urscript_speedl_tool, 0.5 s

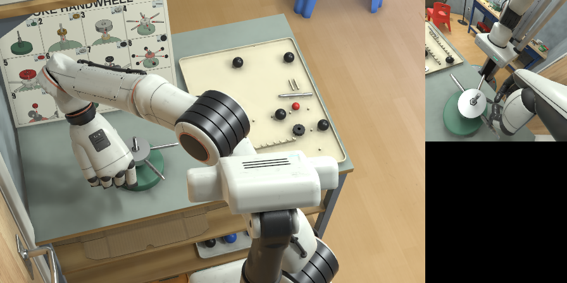R -173 1356 788, 2 99 10, 57 7 -82, 0, tips 25 54 155, 26 79 157, 9 63 91, -15 60 81, -31 58 74. Base. Camera 2333, 3 84 54, 100 -3 0

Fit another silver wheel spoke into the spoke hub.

speedl(in_tool([0.001, -0.010, 0.001, 0.01, 0.01, -0.08]), a=5)
rq_move(255)
set_thumb([0.000, 0.000, 0.000])
set_index([0.000, 0.000, 0.000])
set_middle([0.000, 0.000, 0.000])
set_ring([0.000, 0.000, 0.000])
set_little([0.000, 0.000, 0.000])
set_base([0.000, 0.000, 0.000])
